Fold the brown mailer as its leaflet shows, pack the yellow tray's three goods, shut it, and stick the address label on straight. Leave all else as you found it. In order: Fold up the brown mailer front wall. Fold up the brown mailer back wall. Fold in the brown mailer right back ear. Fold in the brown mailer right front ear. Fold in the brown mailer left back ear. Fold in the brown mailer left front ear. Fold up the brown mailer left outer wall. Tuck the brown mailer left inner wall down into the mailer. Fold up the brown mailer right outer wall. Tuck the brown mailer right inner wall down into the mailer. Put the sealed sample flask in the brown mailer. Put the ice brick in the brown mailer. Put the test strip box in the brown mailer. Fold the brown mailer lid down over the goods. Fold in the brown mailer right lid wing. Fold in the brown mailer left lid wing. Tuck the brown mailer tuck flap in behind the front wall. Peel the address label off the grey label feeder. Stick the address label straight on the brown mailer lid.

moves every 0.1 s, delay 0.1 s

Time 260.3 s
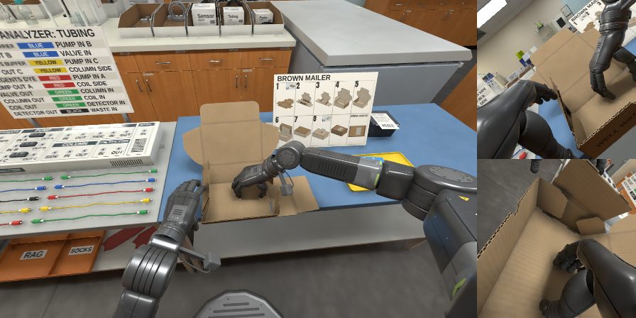C547 R510644344496600501400496505059t516508624i521582625m504582625r488583622l473586609e597579304 L473622321506585552489552415096t515512623i521401625m504393626r487393621l472396602e439630212 E497546

L504502506i500502501e498501506
L504502507500499500500i500502501e499502506
L504503507i501500500e499502506
L504503508500499500500e499502506
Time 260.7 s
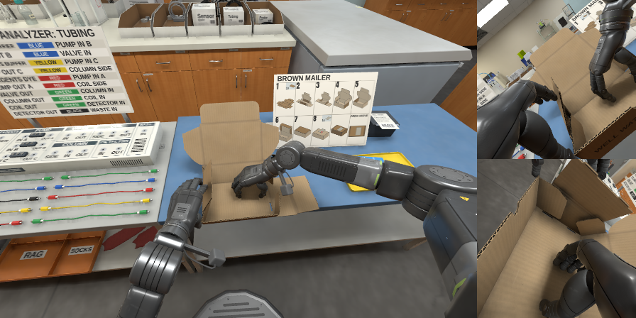C547 R510644344496600501400496505059t516508624i521582625m504582625r488583622l473586609e597579304 L474622323505585553491553416096t515512623i520403627m504393626r487393621l472396602e438630214 E497546

L504503507i501498499e499502506
L504503507500500500500t501498501e499502506
L505503507t502496502e499502506
L505503508500499500500i502498500e500501506
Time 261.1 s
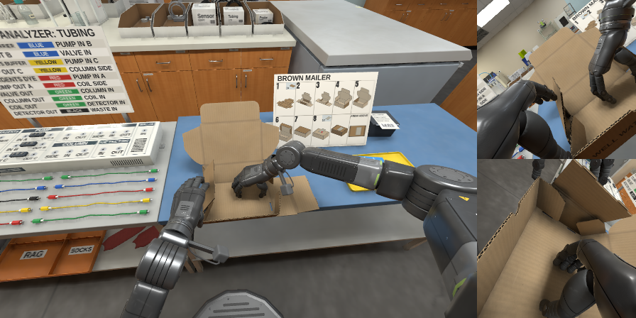C547 R510643344496600501400496505060t515508623i521582625m504582625r488583622l473586609e597579304 L475623325505585553491553416096t513517621i520402626m504393626r487393621l472396602e437631217 E497546

L505504508t504493503i502499500e499501507
L505504508499500500500t503492503i502500500e498501508
L505504507t503492503e498502509
L505504507499500500500t503491503i501501500e498501510
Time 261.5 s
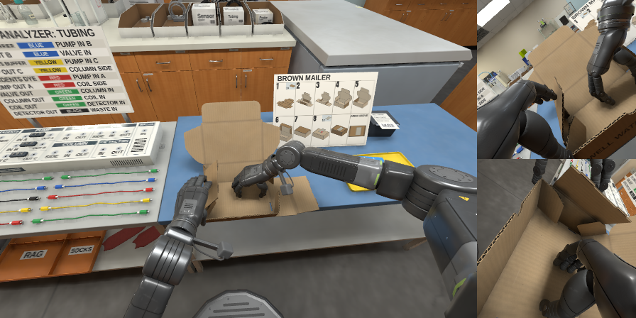C547 R510644344496600501400496505060t515508623i520582625m504582625r488583622l473586609e597579304 L477624327505585552492553415096t514516622i521401626m504393626r487393621l472396602e437631220 E497546

L505504507499500500500t503490504e498501510
L505504508498500500500i501502501e498501510
L504504507t503491503i501503501e497500510
Rt500503501 L504504507t503491503e495500510
